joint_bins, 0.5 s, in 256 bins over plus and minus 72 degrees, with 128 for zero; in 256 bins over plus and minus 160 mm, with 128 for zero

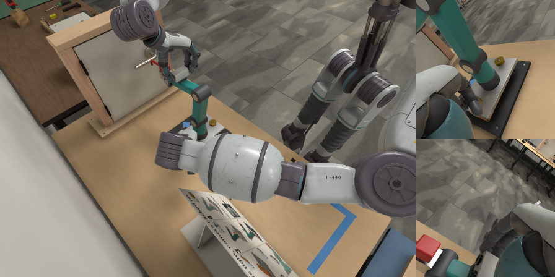R joints 107 32 -109 91 118 -103 -143, 599 -150 1062, 1 1 -100, -94 -35 -1, 59, tips 22 17 153, 34 97 154, 9 97 154. L joints 64 32 -67 79 95 -73 -73, 657 61 862, 0 0 -100, 33 95 0, 29, tips 25 -24 133, 25 -92 135, 9 -55 93. Torso joints 554. Base. Camera 736 520 1577, -18 -58 -80, -93 38 -6

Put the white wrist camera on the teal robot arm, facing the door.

140 129 130 129 138 120 130 153 128 127 128 128 130 128 128 130 128 128 128 128 127 128 128 128 61 128 128 128 128 128 128 128 128 128 128 128 128 128
